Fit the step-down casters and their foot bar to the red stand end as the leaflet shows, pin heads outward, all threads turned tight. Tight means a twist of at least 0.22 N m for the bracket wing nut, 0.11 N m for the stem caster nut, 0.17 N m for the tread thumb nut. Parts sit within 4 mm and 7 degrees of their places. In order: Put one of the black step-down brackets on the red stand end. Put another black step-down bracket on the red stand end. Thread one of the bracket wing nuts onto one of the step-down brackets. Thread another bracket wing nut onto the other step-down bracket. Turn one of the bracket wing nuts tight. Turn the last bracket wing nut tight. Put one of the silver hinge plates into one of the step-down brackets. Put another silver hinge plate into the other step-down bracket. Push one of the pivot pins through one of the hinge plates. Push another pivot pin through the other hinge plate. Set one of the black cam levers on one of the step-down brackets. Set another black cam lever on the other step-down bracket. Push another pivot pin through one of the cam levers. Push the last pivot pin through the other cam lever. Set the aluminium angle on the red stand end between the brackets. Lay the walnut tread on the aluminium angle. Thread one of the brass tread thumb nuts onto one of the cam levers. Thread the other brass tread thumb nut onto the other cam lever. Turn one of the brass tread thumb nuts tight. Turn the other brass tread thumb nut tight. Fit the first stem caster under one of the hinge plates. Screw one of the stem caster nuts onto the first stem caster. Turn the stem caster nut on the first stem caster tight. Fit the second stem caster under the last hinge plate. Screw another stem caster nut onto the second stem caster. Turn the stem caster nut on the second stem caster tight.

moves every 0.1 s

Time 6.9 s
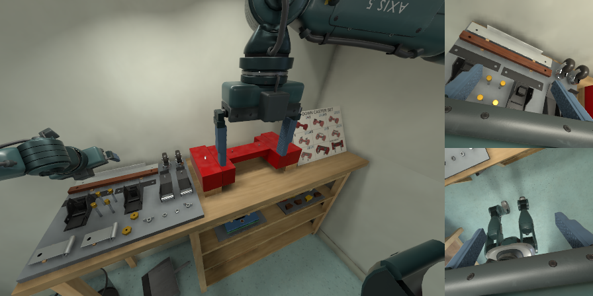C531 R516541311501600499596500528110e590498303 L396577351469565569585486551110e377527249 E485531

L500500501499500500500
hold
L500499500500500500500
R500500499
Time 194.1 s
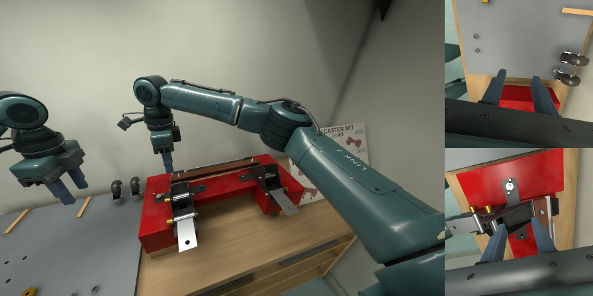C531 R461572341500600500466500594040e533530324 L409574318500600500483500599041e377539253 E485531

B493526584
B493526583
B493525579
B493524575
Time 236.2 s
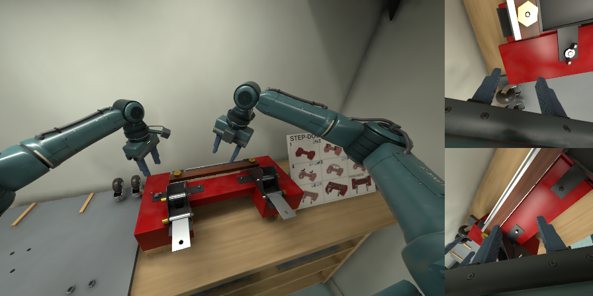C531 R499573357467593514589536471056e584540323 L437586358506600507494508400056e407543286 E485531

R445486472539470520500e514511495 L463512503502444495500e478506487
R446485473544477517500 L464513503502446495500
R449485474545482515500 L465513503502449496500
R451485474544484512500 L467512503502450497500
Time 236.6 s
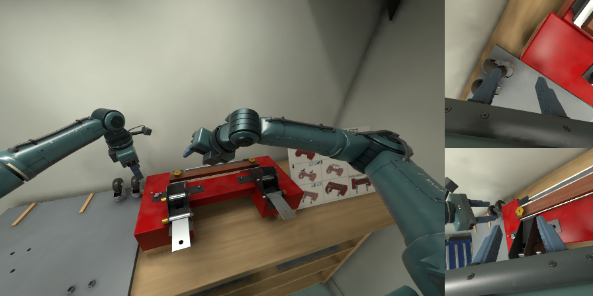C531 R477567346438562548578556530056e586545323 L422591360504599514565508424056e399547281 E485531

R452485473546486506500 L467512503502450496500
R453483473548489502500 L466513502502450496500
R452482471549490501500e451513511 L464512502502450496500e492503494
R453482470547491500500e448509508 L465512502501451496500
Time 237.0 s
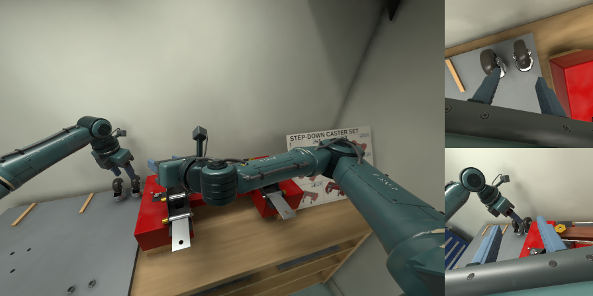C531 R457561333426520564567523571056e570552327 L407596360499599517599504486056e395550277 E485531

R458484472536493500500e453506505 L467510502501458497500
R465487476524496500500e458502502 L469511502501467498500
R475491483512498500500e468499500 L475508501501480499500
R484495489505499500500e481499500 L482505501501491499500
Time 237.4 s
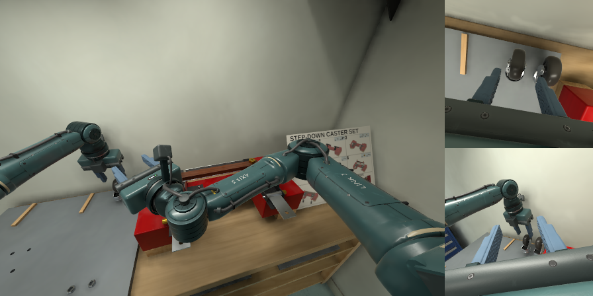C531 R444556324422501563563500578056e553553328 L396600361495598517597500526056e394550276 E485531

R493497495e492500500 L491502501
Re498501500
hold
hold
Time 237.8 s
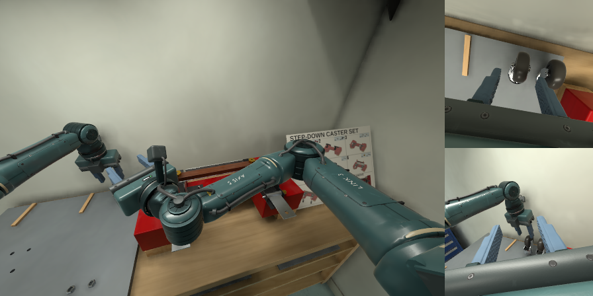C531 R443555323422500562562500578056e550553328 L394601361495598517596500527056e394551276 E485531

L500508502
L501518505499501500500
L501527507
L501528507
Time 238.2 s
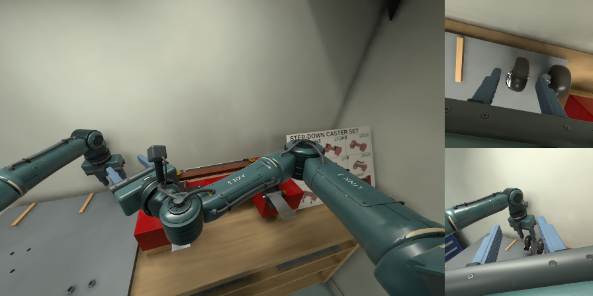C531 R443555323422500562562500578056e550553328 L394609363496599516596500526056e397553278 E485531

L500524504
L499518503500500500460
L500509502500500500460
L500503501500500500460
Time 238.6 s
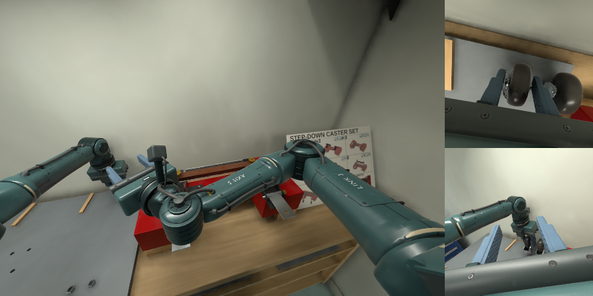C531 R443555323422500562562500578056e550553328 L394615364496599516596500526038e400557280 E485531

L500500500500500500460
L500500500500500500467
L500500500
L500498500
L500490500
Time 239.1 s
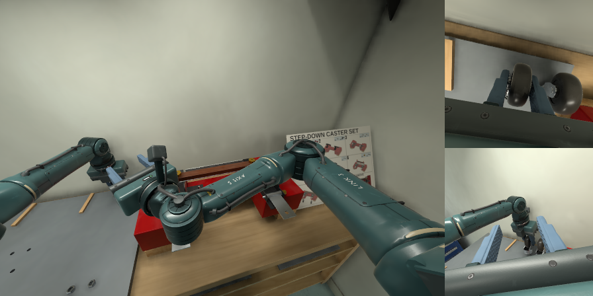C531 R443555323422500562562500578056e550553328 L394615364496599516596500526032e400557280 E485531

L501479499500501500500
L505465496500507500500
L511456491499515500500
L518453487499529500500e485478491
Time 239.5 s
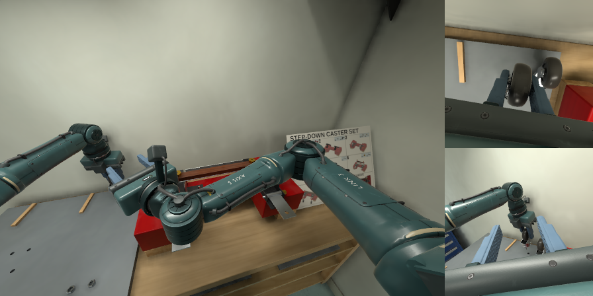C531 R443555323422500562562500578056e550553328 L397600362498599516599500511032e397552278 E485531

L523455484499542500500
L525457481498549501500
L527457479498553501500
L529457478498554500500
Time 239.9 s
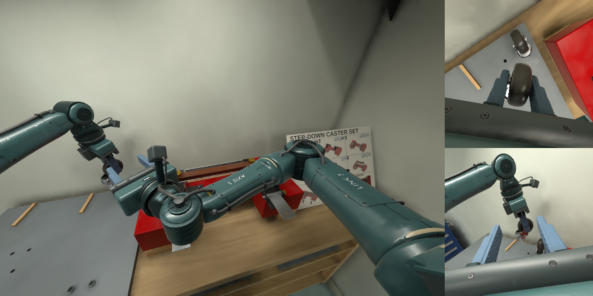C531 R443556323422500562562500578056e550553328 L408582354507599513583502444032e392545274 E485531

R500500500 L529457477497554500500
L530458477497554499500e504482502
L531459476497555498500e506478504
L531460475497554497500e506469501
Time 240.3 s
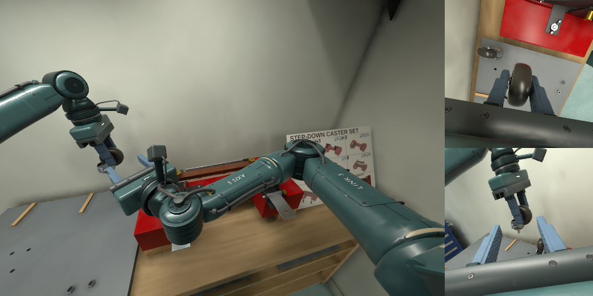C531 R443556323422500562562500578056e550553328 L420565344514599502520499402032e392538274 E485531

L531461475498553496500e507460498
L530464475498551495500e509460497
L529467475498547493500e510466497
L527471477498536494500e509471496
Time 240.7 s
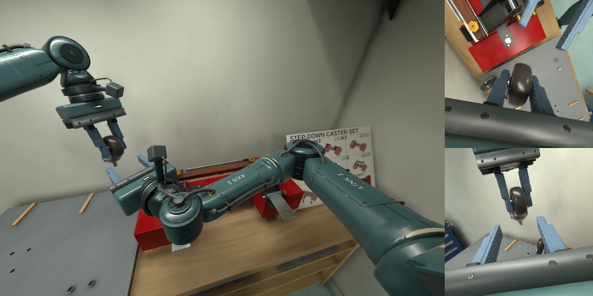C531 R443555323422500562562500578056e550553328 L433551334518598488452498412032e396522274 E485531

L524477480499524495500e507476495
L519483485500514497500e504481494
L513490490500506499500e502488495
L506496495
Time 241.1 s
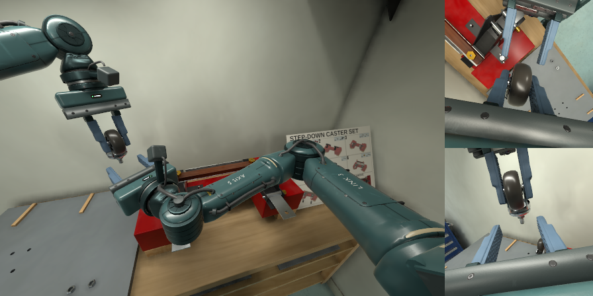C531 R443555323422500562562500578056e550553328 L440545328519597485437500422032e398514272 E485531

hold
hold
L500499500
R499500501500500500497
R493500507
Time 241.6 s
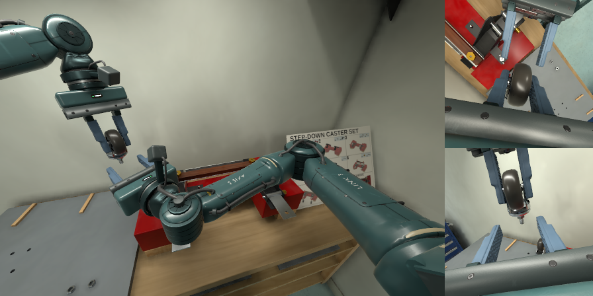C531 R443556323422500562562500578053e550553328 L440545328519597485438500422032e398514272 E485531

R487501513e495499500
R481501518500500501500e492498500
R479500520499500501500e488497499
R482500516
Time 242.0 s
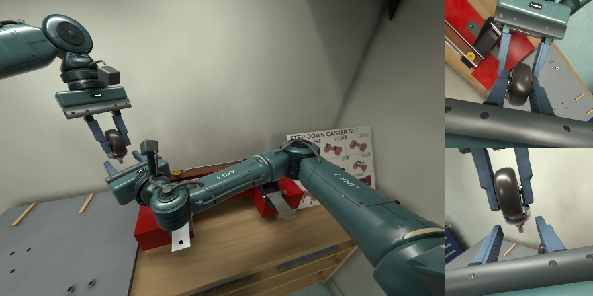C531 R436556330422500562562501578053e547553328 L440545328519597485438500422032e398514272 E485531

R487499511
R493500505
R498500502500500500490
hold
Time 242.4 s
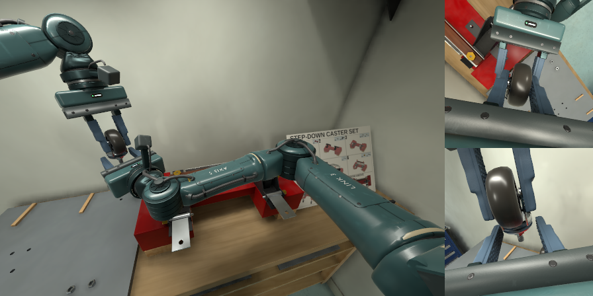C531 R432556333422500563563501578049e545552327 L440545328519597485438500422032e398514272 E485531

hold
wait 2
R500498500
R500496500
R500495500
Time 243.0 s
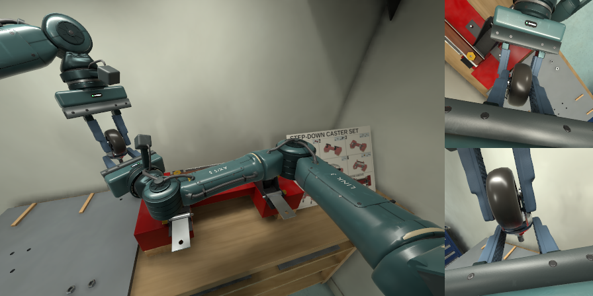C531 R432555333422500562562501578043e545552327 L440545328519597485438500422032e398514272 E485531

R500495500
hold
R501497500501500500490
R501498500501500500490
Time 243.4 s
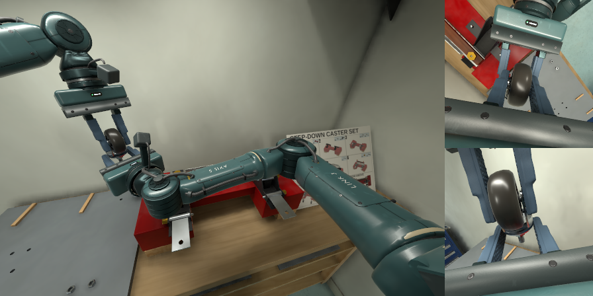C531 R432555333422501562562501578044e545552327 L440544328519597485437500422032e398513272 E485531

R500498500500500501490
R500498500500500501500
hold
R501500500
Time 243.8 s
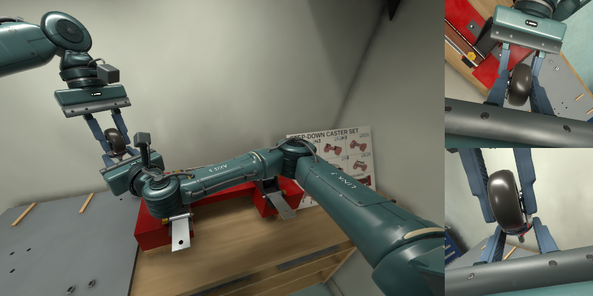C531 R432555333422501562562501578043e545552327 L440544328518597485437500422032e398513272 E485531

R500501500
R500502500
hold
hold
hold
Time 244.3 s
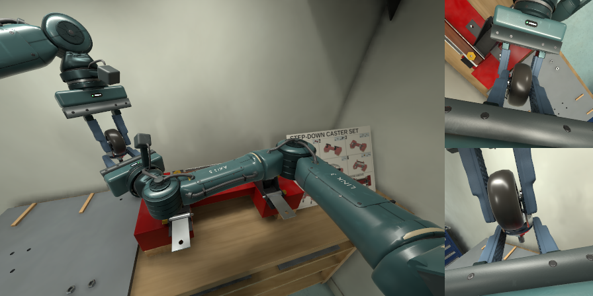C531 R432555333422500562562501578043e545552327 L440545328519597485437500422032e398514272 E485531

L500501500500500500524
hold
L500500500
hold
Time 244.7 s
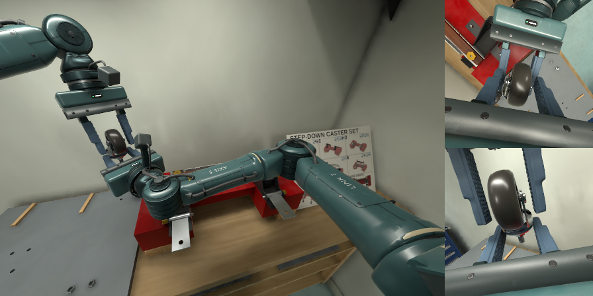C531 R432555333422500562562501578043e545552327 L440545328519597485437500422055e398514272 E485531

hold
hold
L500498500
L498490501
R501499499500500499500 L497480503
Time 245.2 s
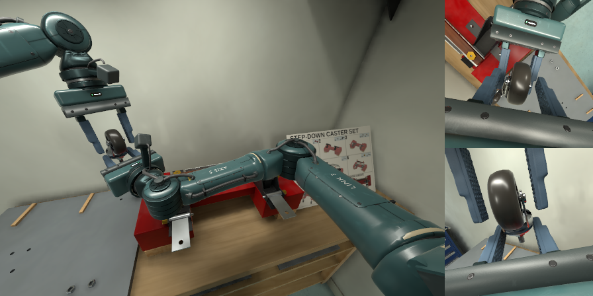C531 R432555333422500562562501578043e545552327 L440543328519597485438500422056e398513272 E485531

R503500494501498493500 L495468505e515479500
R505501489502496486500 L493460506e521474500
R507503486503493475500e507455501 L490455501500498500500e521470495
R507505486503491465500e505438497 L488459494499495501500e519466487
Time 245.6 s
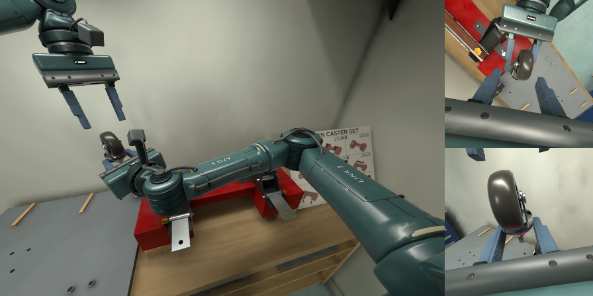C531 R434556330420514558557487581043e546543328 L437528330519597485438500421056e405504271 E485531

R508505487504490459500e501435492 L484470483499491501500e502471477
R510506487504489456500e495445488 L482484474500487502472e484483471
R511505486507484455500e493451485 L477505466499480503500e465496461
R512504486509478456500 L474524461499472504500e455504452
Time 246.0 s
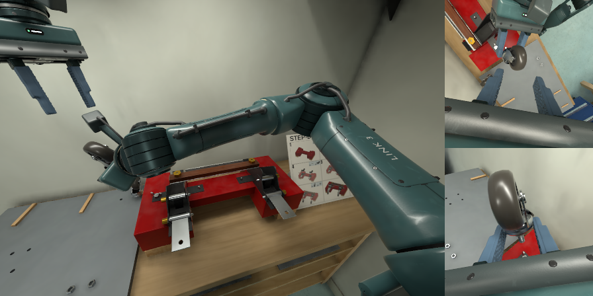C531 R438558325433556548523454586043e545519324 L430521320518598488454498411044e401496260 E485531

R514503487511472458500 L474541459499466504500e453512448
R515501487512467461500 L477550462498464505500e460517451
R516500491515464464500 L481558467498464505500e468520457
R516498494518463468500 L485561472498464505500
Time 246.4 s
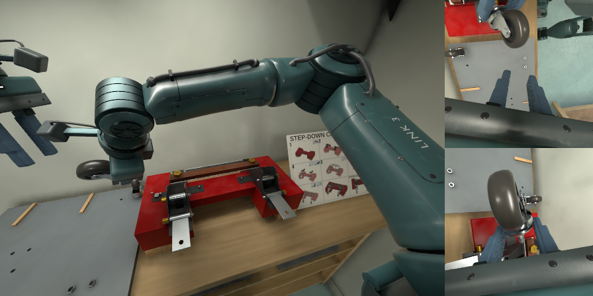C531 R444559320454581536457444571043e543507318 L420541305517598495503494400028e384502239 E485531

R515497500525464474500 L486563475498464505500e475530472
R512495505533464483500 L487563478498464506500e476538479
R510495511537464489500 L489565481498464506500e479539482
R507494513538463491500 L490565483498464505500e484538486
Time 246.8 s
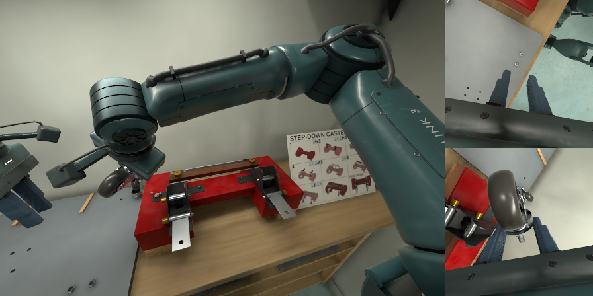C531 R449557322455575548418444511043e546502316 L414568296511599499553494415028e374517229 E485531

R504494516542470491500 L491565485498464505500e487536489
R503494518547480494500 L491566486499463505500e490535491
R501493517548486497500 L491565487499466505500e494529496
R500492516547488499500 L493562489499469505500e496526501
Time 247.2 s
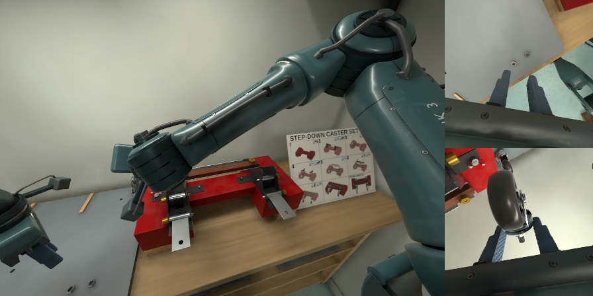C531 R451555329441542569419465452043e548500314 L410595290504600501588497452028e370531225 E485531

R499493513542490500500 L495553492499477504500e497522503
R499495511534491500500 L496543494499486502500
R498496510525494500500 L497532495500493501500
R499497510516496500500 L498522497500497500500
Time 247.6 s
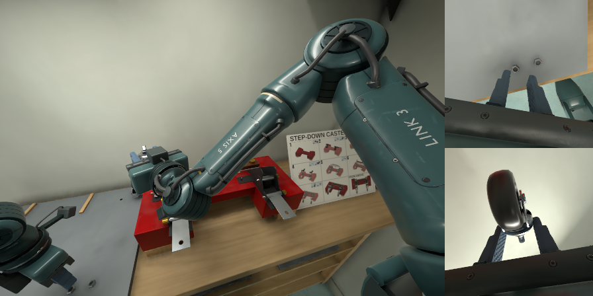C531 R450553334432505573427495432043e543502315 L408615287500600500597500474028e369538226 E485531

R499499507508498500500 L499511499
hold
L500500500
hold
hold
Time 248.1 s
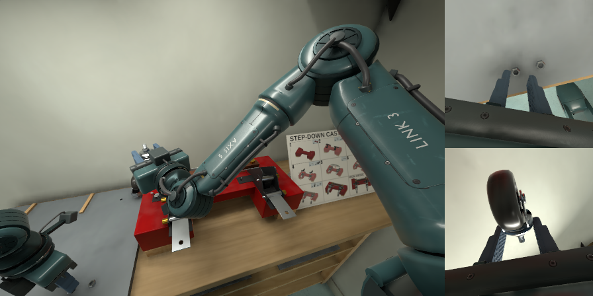C531 R450553336430500572428500430043e542503316 L408618287500600500597500475028e369539227 E485531

L498506499
L496514498501501501500e499510497
L496518498
L498517499501501500472
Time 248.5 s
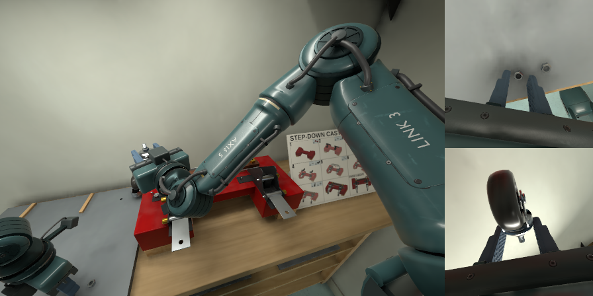C531 R450553336430500572428500430043e542503316 L407623286500600501597501474028e369541226 E485531

L499512501
hold
L500501500
R500500500501500500500
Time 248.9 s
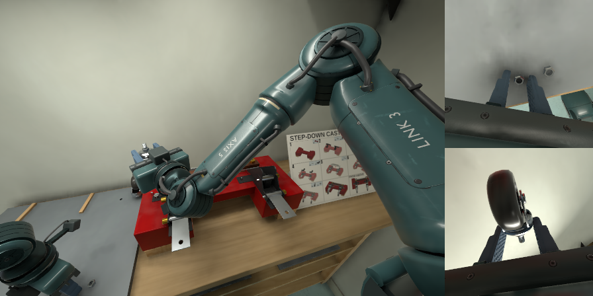C531 R450553336430500572428500430043e542503316 L407625287500600501596500474024e369542227 E485531

hold
hold
hold
hold
L500493500
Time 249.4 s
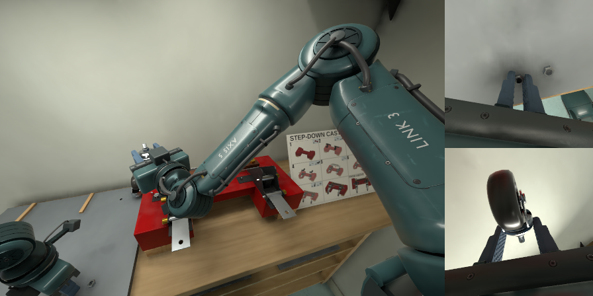C531 R450553336430500572428500430043e542503316 L407625286500600501597500474014e369542227 E485531

L500483500
L501468501500498500500
R501499500 L503454504500494501500
L507444508501486501500
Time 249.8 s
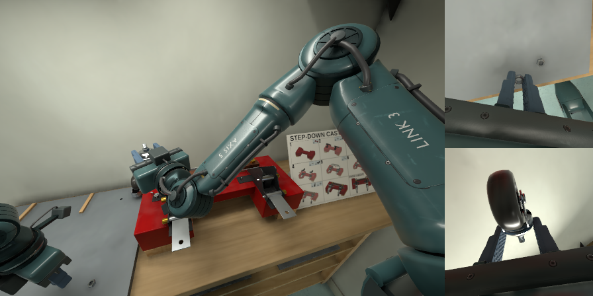C531 R450553336430500572428500430043e542503316 L407610287499600501598501480014e369540224 E485531

L511438512501477502500e502480509
L516436516502470502500e505473519
L519437519502466503500e507469525
L521439522502464503500e512467532
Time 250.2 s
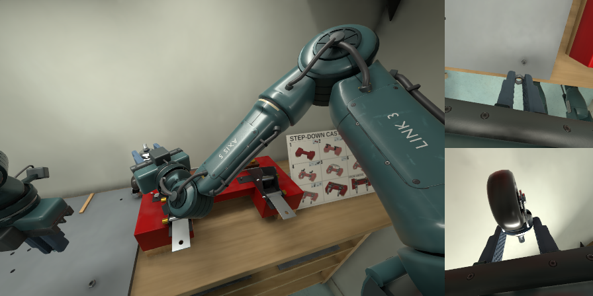C531 R450553336430500572428500430043e542503316 L414584294495600503597504523014e371530230 E485531

L523441524502464502500e517465535
L526442527503463502500e522462536
L528444528503464503500e527461536
L530446530503464503500e533461536
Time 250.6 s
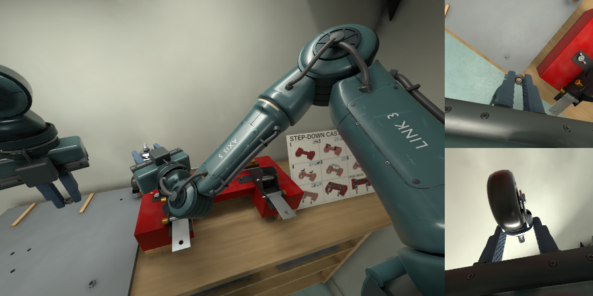C531 R450553336430500572428500430043e542503316 L425560305490599503573505568014e379515245 E485531

L532448531503464503500e539462534
L534451533504463503500e545464533
L536453535504463503500e550467533
L539458537503464502500e556472533
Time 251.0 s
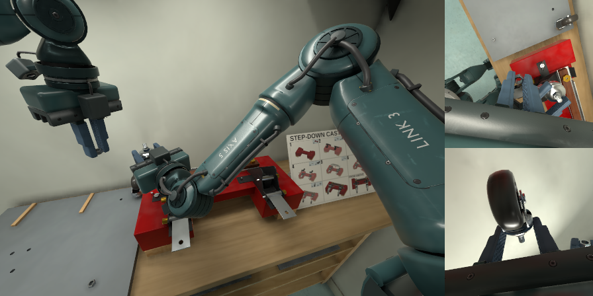C531 R450553336430500572428500430043e542503316 L440539319486599500529504596014e397499260 E485531

L541462539503464502500e563477533
L542471540503467503500
L542480540503471503500
L537494536503479502500
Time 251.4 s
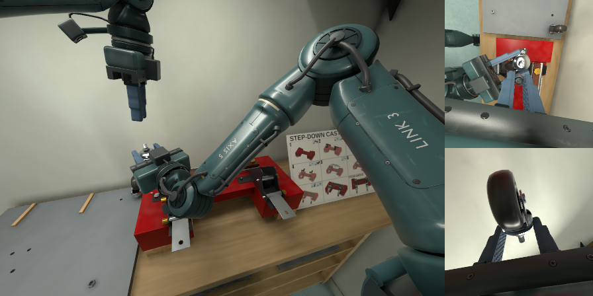C531 R450553336430500572428500430043e542503316 L457528335483599496484502599014e424494274 E485531

L531506530502487501500
L521511521501493501500
L512512513
L505508507
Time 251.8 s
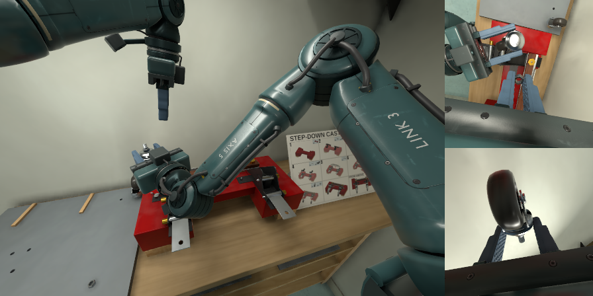C531 R450553336430500572428500430043e542503316 L465532343483598495475501597014e439499282 E485531

hold
L500500500
hold
hold
B497502497
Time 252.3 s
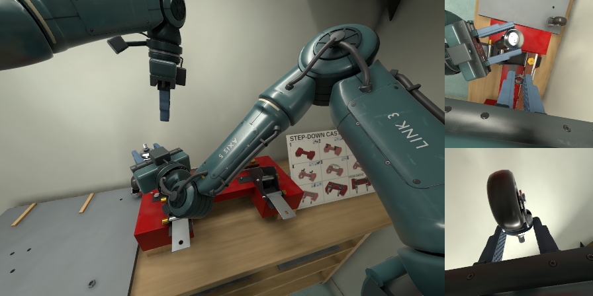C531 R450553336430500572428500430043e542503316 L466533343483598495475500597014e440499282 E485531

B491507490
B483515480
L500499498501500500500 B476522471
R499499498 B469528463
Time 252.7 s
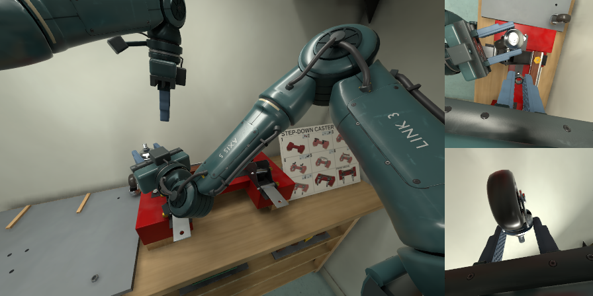C531 R450553336430500572428500430043e542503318 L466533343483598496475500597014e440499283 E485531

B464532457
B460536452
B459538450
B459538450
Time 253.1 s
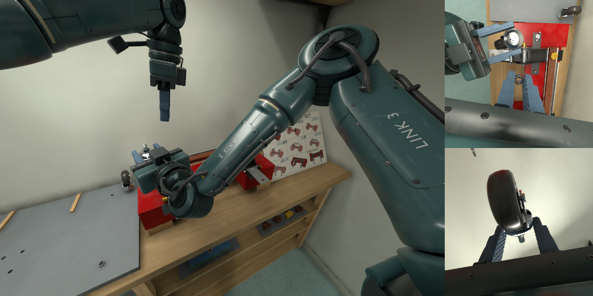C531 R450553336430500572428500430043e541503319 L466533343483598496475500597014e440499284 E485531

B460536452
B463533456
B468530461
B474524467
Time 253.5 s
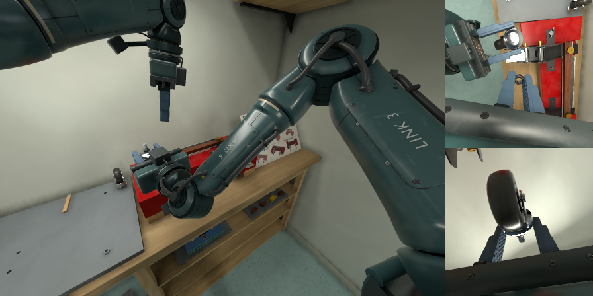C531 R450553336430500572428500430043e542503318 L466532343483598496475500597014e440499283 E485531

B480518476
B488510486
hold
hold
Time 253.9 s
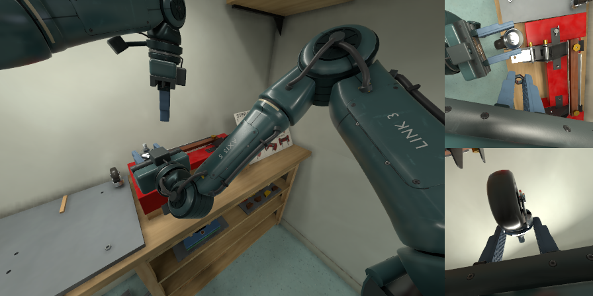C531 R450553336430500572428500430043e542503316 L466532343483598496475500597014e440499282 E485531

hold
hold
hold
L500500499
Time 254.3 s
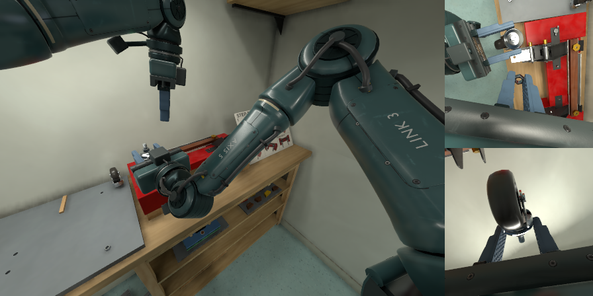C531 R450553336430500572428500430043e542503316 L466533343483598496475500597014e440499282 E485531

hold
hold
hold
R500509497 L500510499
R500520494500501500500 L500522499
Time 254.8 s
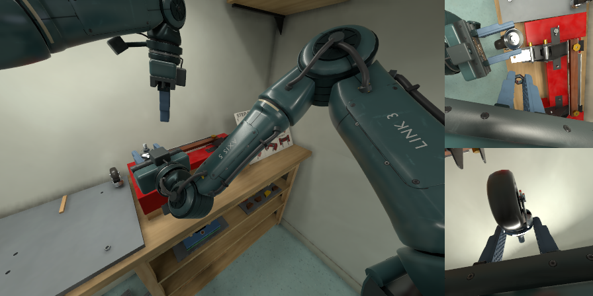C531 R450554336430500572428500430043e541504316 L466534343483598496475500597014e439499282 E485531

R499535488500502500500 L500538499
R499545483500503500500 L500550499
R499556479500504500500e460543505 L500561498e480516506
R499560479500505500500e464556506 L500565498e483518507
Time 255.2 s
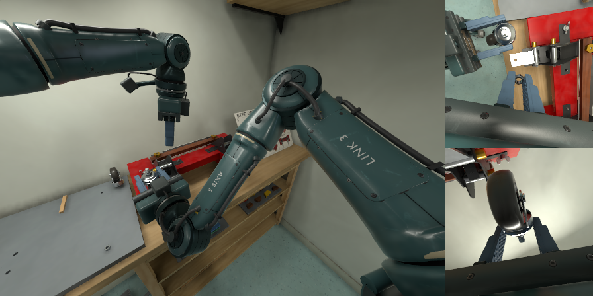C531 R450572329433500574426500433043e529517319 L466553343483598496475500597014e431504284 E485531

R501562483500505500500e482574511 L500565498e487520508
R504561490499504500500e501584512 L500562498500500499500e490522509
R508555499500504500500e513575508 L500553498
R509544505500503500500e517557503 L500541498
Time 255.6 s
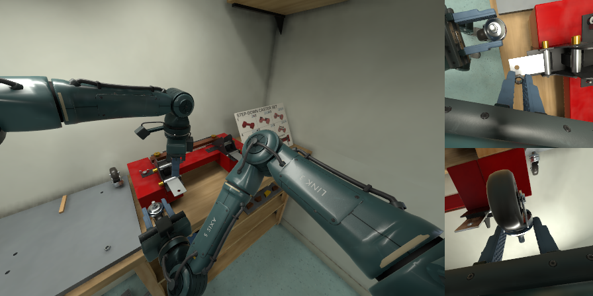C531 R451597324438500579421500438043e526549322 L465579342483598496475500597014e426513287 E485531

R509531509e520539502 L500528499
R509520512e522525503 L501519499
R513509519e529516505 L501509500
R516502524e537511506
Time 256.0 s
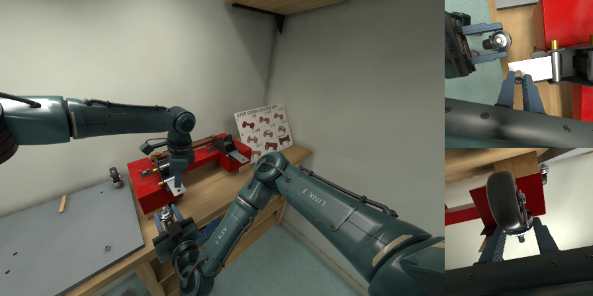C531 R456606329439500579421500439043e536561324 L466588342483599496475500597014e426517289 E485531

R519499528e542510505
R519499527e537505504
R515499522e526502502
R509498515e517500501
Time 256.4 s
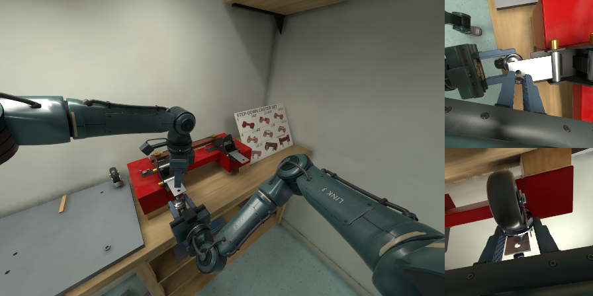C531 R462606340439500579421500439043e551563326 L466588342483599496475500597014e426517289 E485531

R505499508
hold
hold
hold
R498497501
